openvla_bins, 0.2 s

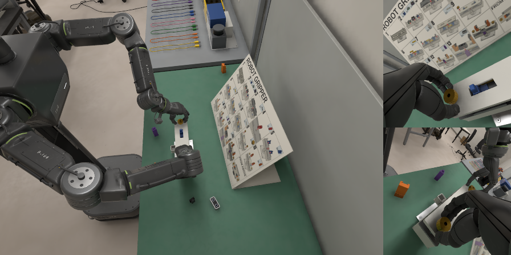R -35 134 859, 7 56 83, -33 -77 54, 25, tips 12 20 105, 20 57 104, 5 58 104, -8 36 47, -18 35 43. L -52 -28 969, 7 56 83, -94 31 -14, 28, tips 12 -19 104, 20 -59 105, 6 -59 105, -8 -34 55, -18 -33 50. Base. Camera 912, -7 -56 -83

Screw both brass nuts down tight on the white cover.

128 128 128 128 128 128 84 128 128 128 128 129 128 128 128 128 128 128 129 128 129 130 128 128 128 128 128 128 87 128 128 128 128 128 128 128 128 128 128 128 128 128 128 128 128 128 128
